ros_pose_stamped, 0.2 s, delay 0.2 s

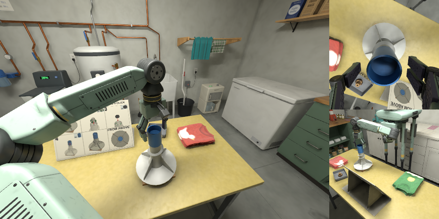R 592 -69 1049, 0 1 -100, -37 93 0, 91. Base. Camera 243 -23 1365, 83 -22 -52, -25 -97 0
pose: {position: {x: 0.5924, y: -0.0685, z: 1.0487}, orientation: {x: -0.191, y: 0.982, z: 0.002, w: 0.003}}
gripper: {position: 0.0911}
base: {forward: 0.0000, left: 0.0000, turn_left: 0.000}

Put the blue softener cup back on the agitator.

pose: {position: {x: 0.5905, y: -0.0670, z: 1.0974}, orientation: {x: -0.195, y: 0.981, z: 0.002, w: 0.003}}
gripper: {position: 0.1200}
base: {forward: 0.0000, left: 0.0002, turn_left: 0.000}
